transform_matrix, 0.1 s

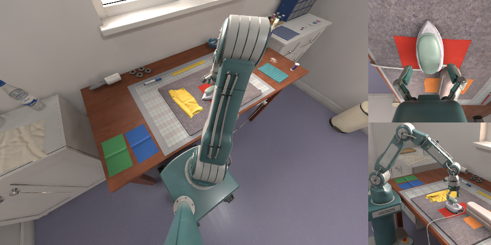R 383 -344 92, -1 0 -100, 100 4 -1, 68. Base. Camera -3 118 665, 41 -26 -88, -54 -84 0
matrix: -0.038 0.999 -0.006 0.383 0.999 0.038 0.002 -0.344 0.002 -0.006 -1.000 0.092; gripper: 0.068
base: 0.000 0.000 0.000

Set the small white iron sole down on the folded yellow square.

matrix: -0.046 0.999 0.000 0.383 0.999 0.046 -0.002 -0.344 -0.002 0.000 -1.000 0.074
